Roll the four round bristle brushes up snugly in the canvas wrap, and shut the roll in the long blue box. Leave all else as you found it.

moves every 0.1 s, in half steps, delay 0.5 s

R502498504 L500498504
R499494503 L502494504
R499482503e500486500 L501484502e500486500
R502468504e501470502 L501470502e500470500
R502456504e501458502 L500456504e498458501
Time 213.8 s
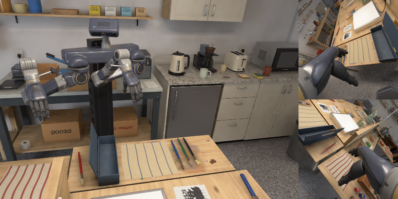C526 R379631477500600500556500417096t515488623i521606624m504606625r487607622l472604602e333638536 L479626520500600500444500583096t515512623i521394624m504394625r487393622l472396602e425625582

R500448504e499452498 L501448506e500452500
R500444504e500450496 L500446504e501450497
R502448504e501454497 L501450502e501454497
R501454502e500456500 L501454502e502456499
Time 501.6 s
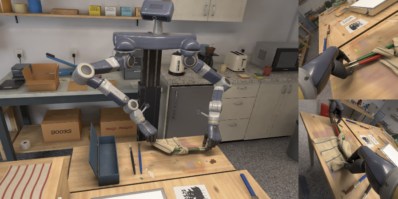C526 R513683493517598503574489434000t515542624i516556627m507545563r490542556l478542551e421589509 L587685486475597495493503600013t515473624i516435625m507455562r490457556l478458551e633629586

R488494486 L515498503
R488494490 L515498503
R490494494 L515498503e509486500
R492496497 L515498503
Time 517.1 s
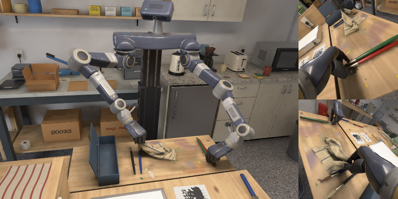C526 R498676480517598503574489434000t515542624i516556627m507545563r490542556l478542551e415576514 L592690467496599512598502517013t515473624i515435625m507455562r490457556l478458551e613616534

hold
L500484504
L498458505500498500500
L489448508500486500500t500499500i500499500m500501505r500500503l500501501
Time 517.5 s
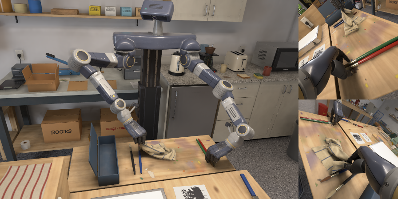C526 R498676480517598503574489434000t515542624i516556627m507545563r490542556l478542551e415576514 L592690467496599512598502517018t515476624i515432626m507455562r490457556l478458551e613616534

L473458517501468502500m500502507r500502506l501502505
L459472526501456502500m500502508r500501504l500501504e556504563
L453482527502450504500m500500503r500502505l500501503
L452486525502448504500m500500502r500501504l501502503
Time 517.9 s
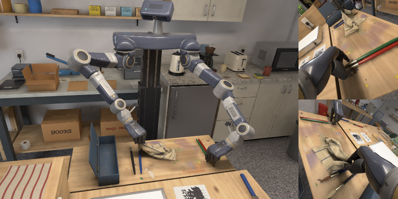C526 R498676480517598503574489434000t515542624i516556627m507545563r490542556l478542551e415576514 L592688467496599512598502518020t515478624i515431626m507455562r490457556l478458551e614616534

L452488525502446504500m500500502r500502503l501502503
L452488525502446504500r500500502e529488541
L451488528502448504500m500500502r500500502l500500502
L453488527502448504500t500501500m499500502
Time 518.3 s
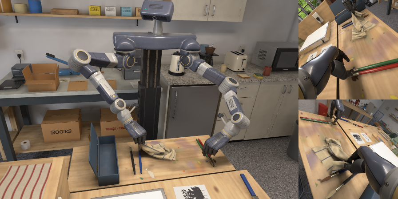C526 R498676480517598503574489434000t515542624i516556627m507545563r490542556l478542551e415576514 L585680471493599511591502542018t515477624i515430626m507457570r490458561l478460555e625615545

L453488527504450503500e510484511
L453488527504450503500m500499502l501499501e498514510
L450488526502448504500m500499501
L452488525502446504500i500499500
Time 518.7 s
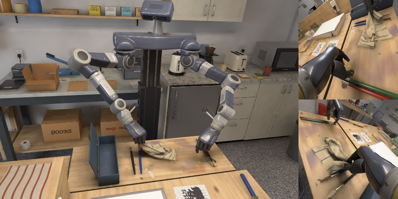C526 R498676480517598503574489434000t515542624i516556627m507545563r490542556l478542551e416576514 L574678476487599508564502577018t515477624i515429626m507457572r490460565l479462558e634613558

L454488524502446504500
L454488524501446502500
L454488524503446501500
L463490520501456502500e455542474
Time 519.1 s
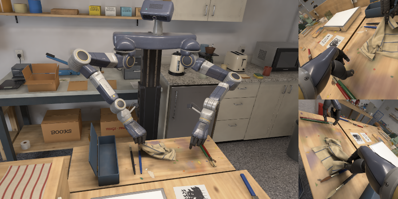C526 R498676480517598503574489434000t515542624i516556627m507545563r490542556l478542551e416576514 L563675482482598504531501595019t515477624i515429626m506457574r490460566l479461559e635614561

L482496509500478500500e477518483
L497500504
hold
hold
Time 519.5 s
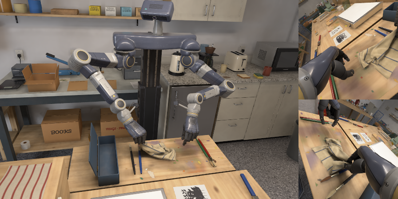C526 R498676480517598503574489434000t515542624i516556627m507545563r490542556l478542551e416576514 L554673486480598498496501600020t515477624i515428626m506457574r490460566l479461560e629626561

hold
hold
L501502502
hold
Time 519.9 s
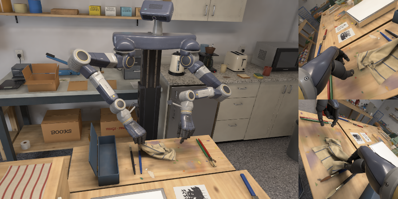C526 R498676480517598503574489434000t515542624i516556627m507545563r490542556l478542551e416576514 L550672488480598496481500598020t515477624i515428626m506457574r490460566l479461560e623632558

L502500504
hold
hold
L488502507498522496500t500501500
L474506511496544493500i500499500
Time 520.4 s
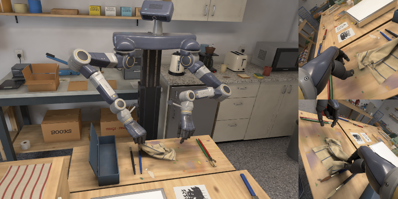C526 R498676480517598503574489434000t515542624i516556627m507545563r490542556l478542551e416576514 L551672488480598496482500598020t515477624i515428626m506457574r490460566l479461560e623632558

L473508512496552493500e522462486
L471508513496554493500t500502500e521456480
L471506513495554494500e515454476
L471506513495554494500i500499500e512450471
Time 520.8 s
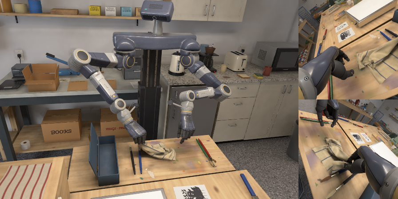C526 R498676480517598503574489434000t515542624i516556627m507545563r490542556l478542551e416576514 L550672488480598496484500599020t515477624i515428626m506457574r490460566l479461560e623632559

L471508513495554494500
L469508514496554493500t501501500i500498500
L469506514496554493500
L469506514495554494500t501502500
